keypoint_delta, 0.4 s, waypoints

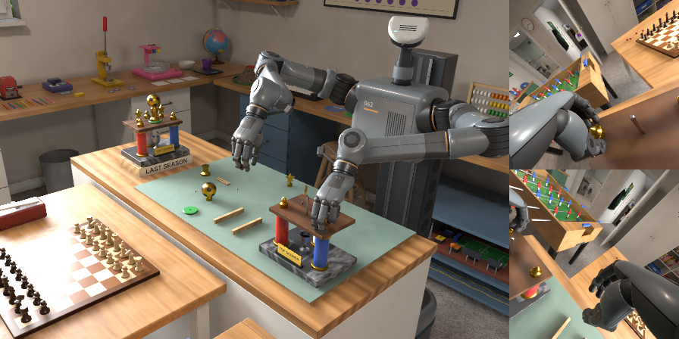R -4 547 1278, 0 100 0, -54 0 -84, 30, tips 17 24 124, 26 70 124, 6 70 124, -13 40 67. L 195 624 1074, -2 100 -1, 54 2 84, 29, tips 17 -24 124, 26 -69 124, 6 -70 124, -13 -40 66. Base. Camera 799, 1 40 91, 100 -2 0

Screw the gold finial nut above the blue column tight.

R499500500498500496503500504t500500500i500500500m500500500r500500500 L497500502474500497537500497t500498500i499506500m500507500r500500500 B500500500
